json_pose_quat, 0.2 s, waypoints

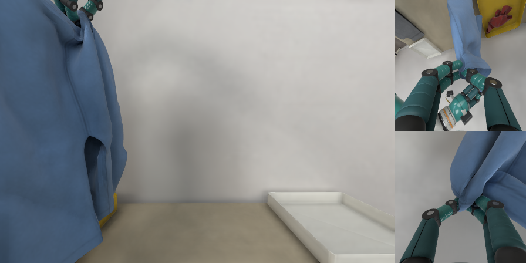R 519 256 558, 57 59 -58, -80 21 -57, 0, tips 0 -3 145, 12 13 147, -12 11 147. L 320 257 554, 53 -31 -79, 50 87 0, 0, tips 0 8 145, 12 -4 146, -12 -2 146. Base. Head 0 3. Camera 200 0 329, 100 0 -5, 0 -100 0
{"right": {"position": [0.519, 0.256, 0.558], "rotation": [0.459, -0.629, 0.628, 0.007], "gripper": 0.000, "thumb": [0.000, -0.003, 0.145], "index": [0.012, 0.013, 0.147], "middle": [-0.012, 0.011, 0.147]}, "left": {"position": [0.320, 0.257, 0.554], "rotation": [0.314, 0.242, 0.914, -0.086], "gripper": 0.000, "thumb": [0.000, 0.008, 0.145], "index": [0.012, -0.004, 0.146], "middle": [-0.012, -0.002, 0.146]}, "base": [0.000, 0.000, 0.000], "head": [-0.001, 0.049]}

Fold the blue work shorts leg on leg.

{"right": {"position": [0.523, 0.254, 0.558], "rotation": [0.462, -0.626, 0.628, 0.003], "thumb": [0.000, 0.025, 0.127], "index": [0.012, -0.013, 0.135], "middle": [-0.012, -0.014, 0.135]}, "left": {"position": [0.317, 0.256, 0.555], "rotation": [0.315, 0.244, 0.913, -0.085], "thumb": [0.000, -0.020, 0.127], "index": [0.012, 0.017, 0.134], "middle": [-0.012, 0.018, 0.134]}, "head": [-0.001, 0.051]}
